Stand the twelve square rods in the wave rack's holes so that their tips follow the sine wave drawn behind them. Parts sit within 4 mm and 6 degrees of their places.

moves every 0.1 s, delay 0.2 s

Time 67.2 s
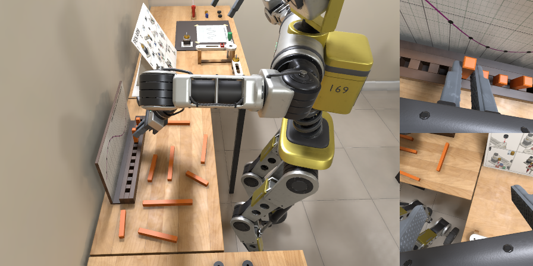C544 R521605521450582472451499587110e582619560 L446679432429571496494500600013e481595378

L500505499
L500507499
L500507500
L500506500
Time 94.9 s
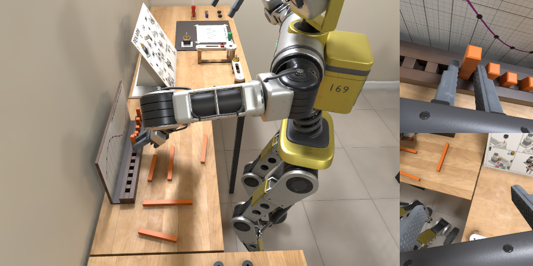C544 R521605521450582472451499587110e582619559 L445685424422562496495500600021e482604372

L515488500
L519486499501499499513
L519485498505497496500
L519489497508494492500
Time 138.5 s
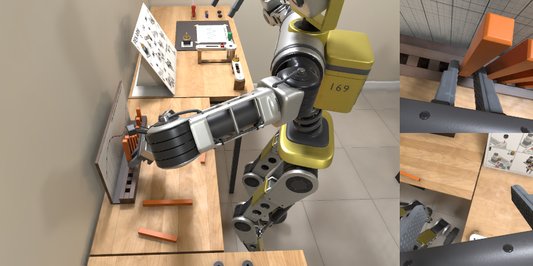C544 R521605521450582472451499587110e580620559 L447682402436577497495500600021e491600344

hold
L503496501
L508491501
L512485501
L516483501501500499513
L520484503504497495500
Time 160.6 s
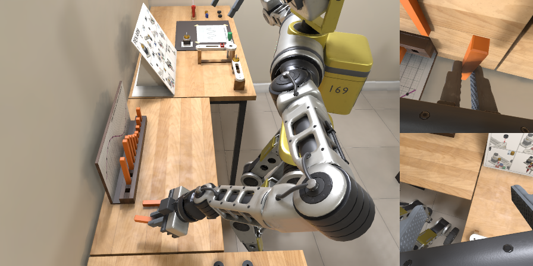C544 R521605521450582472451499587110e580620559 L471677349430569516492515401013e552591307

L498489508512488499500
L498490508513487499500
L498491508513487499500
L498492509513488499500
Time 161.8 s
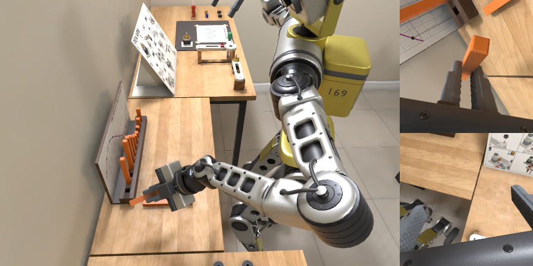C544 R521604521450582472451499587110e580620560 L468667360425564513544564437013e552597307

L498498507513488499500
L498499507513488499500
L498499507513487499500
L497499507512487498500
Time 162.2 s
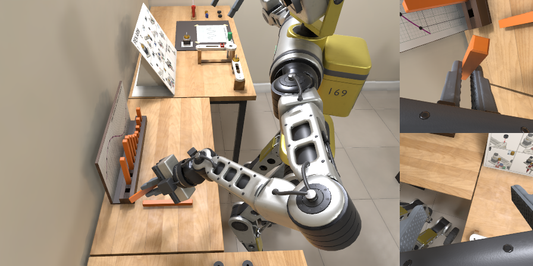C544 R521605521450582472451499587110e580620560 L467666363423563511555573459013e549599307

L497499507512488498500
L498500506513488499500
L498500506513487499500
L497499506513487499500
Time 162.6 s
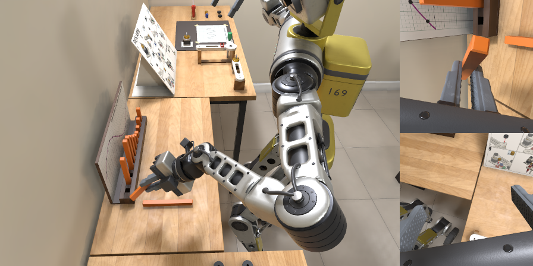C544 R521605521450582472451499587110e580620560 L465665366423563508562577485013e544601308

L497500506512487499500
L497500506512488499500
L497500506513488499500e486498504
L497500506513487498500
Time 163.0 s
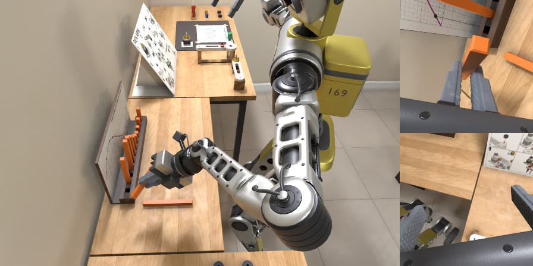C544 R521605521450582472451499587110e580620560 L464665369422563505563577512013e539602309

L497500506513487498500
L497501506512488499500
L497501505512488499500
L497501505513487499500e487498505
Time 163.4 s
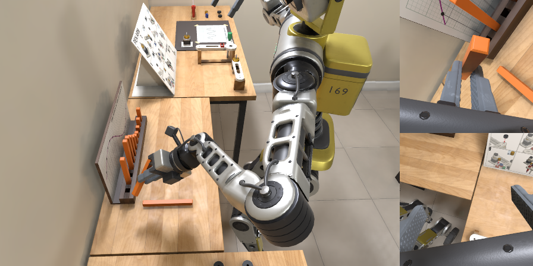C544 R521605521450582472451499587110e580620559 L463665372423564502560570539013e533602310

L497501505513487499500
L497501505513488499500
L497502504513488498500
L497501504512487498500e489498505
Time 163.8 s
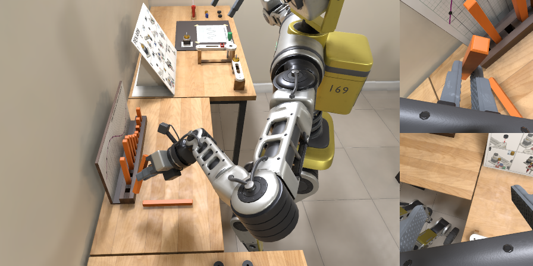C544 R521605521450582472451499587110e580620559 L462666374424564500551560562013e528602312

L496501505512487499500
L496501504513488499500
L495501503513488499500
L495500503513487499500e491498504
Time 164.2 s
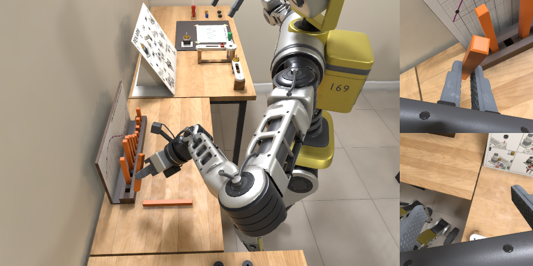C544 R521605521450582472451500587110e581620559 L460666376425566498538545581013e523602314

L496501504512487499500
L496501504512488498500
L496502504513488498500
L495501503513488499500
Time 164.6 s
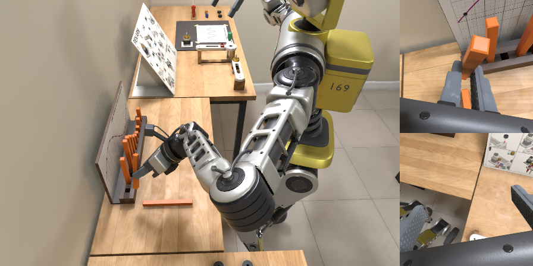C544 R521605521450582472451499587110e581620559 L458667377427568497522528594013e520601316

L495501503512488499500
L495501502511489499500
L494502502509491499500
L490503502507494499500e491498505
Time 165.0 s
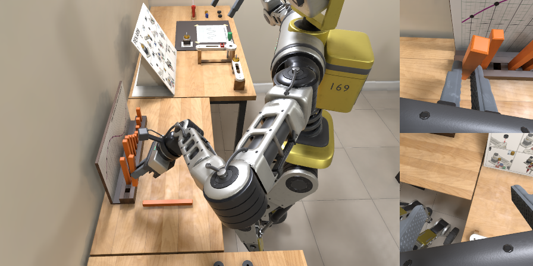C544 R521605521450582472451499587110e581620559 L456667379428570496504509599013e518602318

L486505503504496500500
L486507502
L489510500
L492510499500500500500
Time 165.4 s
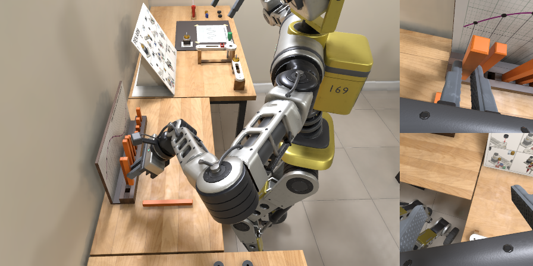C544 R521605521450582473451499587110e580620559 L451669380429570496495501600013e513602320

L495509499
L498508500
L499507500
L500505500
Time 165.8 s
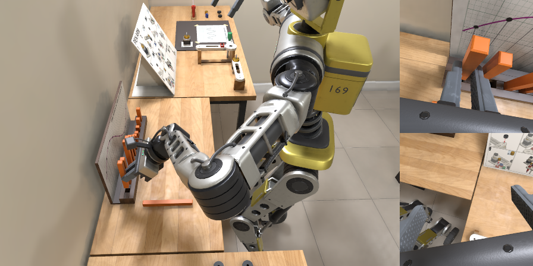C544 R521605521450582472451499587110e580620559 L448673379429570496495501600013e512603321

L500503500
hold
hold
hold
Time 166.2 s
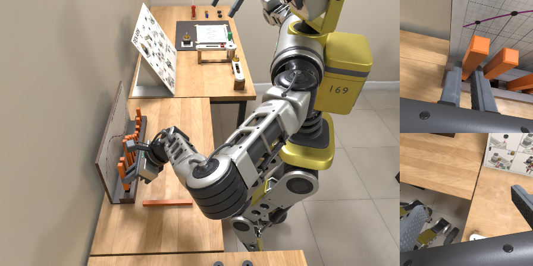C544 R521605521450582472451499587110e580620559 L448675379429570496495501600013e511603322

L501502500501500500500
L501503500
L500504500
L500504500
L500503500
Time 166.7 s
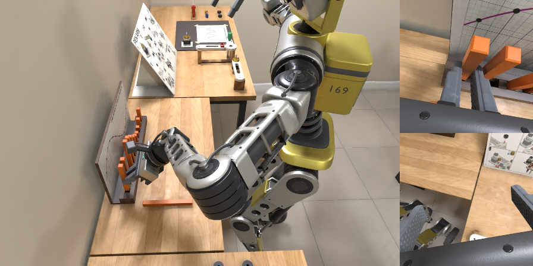C544 R521605521450582472451499587110e580620559 L448676379429570497495500600013e511604322

L500503500
L500505500
L501506500
L501506501
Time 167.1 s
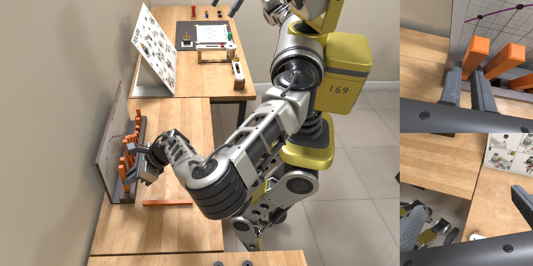C544 R521605521450582472451499587110e580620559 L448677379429570497495500600013e511604322

L500506501500500499500
L500506500
L500507500
L500506500
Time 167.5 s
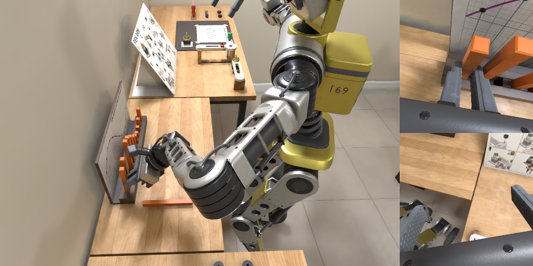C544 R521605521450582472451499587110e580620559 L448680379429571496495500600013e510605323

L500505501
L500504501
L500503500
hold
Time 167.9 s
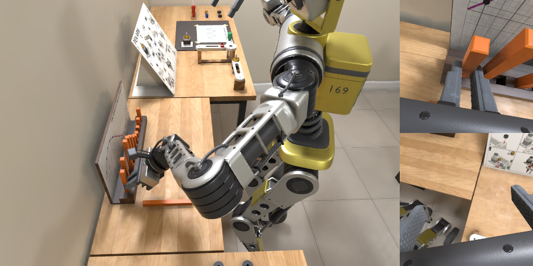C544 R521605521450582472451499587110e580620559 L448682379430571497495500600013e509606324

hold
hold
L500500501500500500514
L500500501500500500508
hold
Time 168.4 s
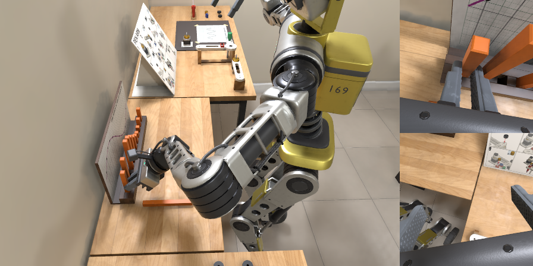C544 R521605521450582472451499587110e580620559 L448683379430571497495500600013e509606324

hold
hold
hold
L504496500
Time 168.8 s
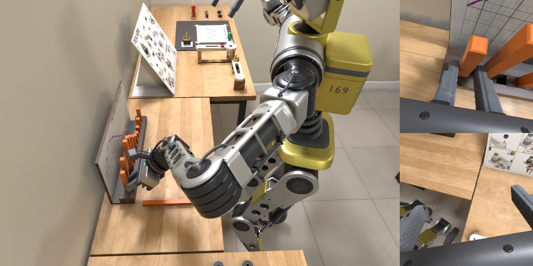C544 R521605521450582472451499587110e580620559 L448683380430571497495500600021e509606324

L509491500
L514485500
L518482500499501500500
L517484500495505500500
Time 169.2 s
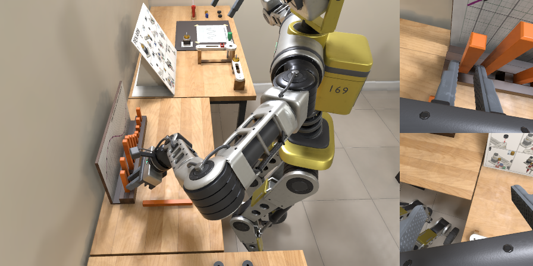C544 R521605521450582472451499587110e580620559 L452679380430571497495500600021e511605322

L513488500491510500513
L510493500488513500500
L509495500488513500500
L507496499488513499500
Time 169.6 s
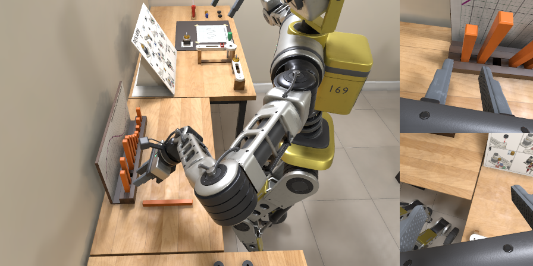C544 R521605521450582472451499587110e580620559 L458674380429571498508512599034e515604319

L506496499488513499500
L506498499488513500500e503495498
L506499499488513500500
L505499498488513499500
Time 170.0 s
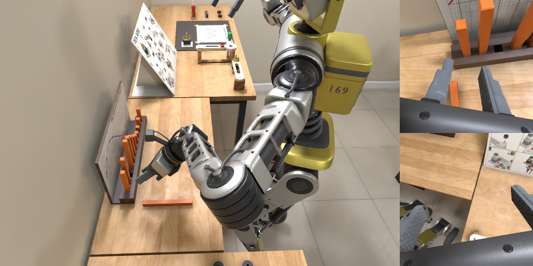C544 R521605521450582472451500587110e580620559 L461672380430571499527529592034e518602318

L505499498488513499500
L504499498488513500500
L504499499488513500500e506503497
L504500499488513499500
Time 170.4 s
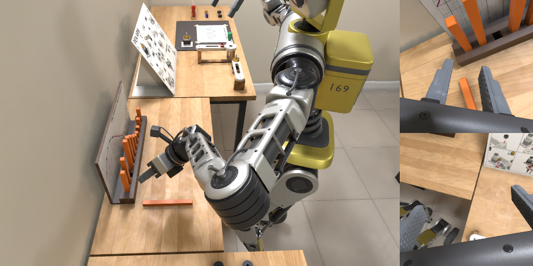C544 R521605521450582472451499587110e581620559 L463672379430571500545544578034e519601316

L504500498488513499500
L503499498488513500500
L504500498488513500500
L503501498488513500500
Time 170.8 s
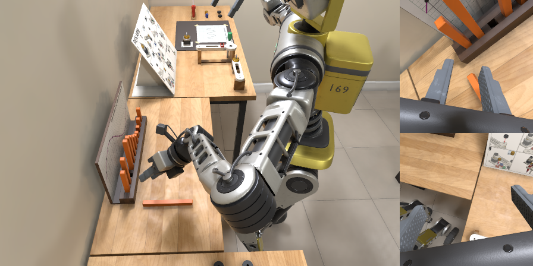C544 R521605521450582472451499587110e580620559 L465672378431572500559556558034e522602315

L503501499488513500500
L503502499488513499500
L503502498488513499500
L503502498488513500500
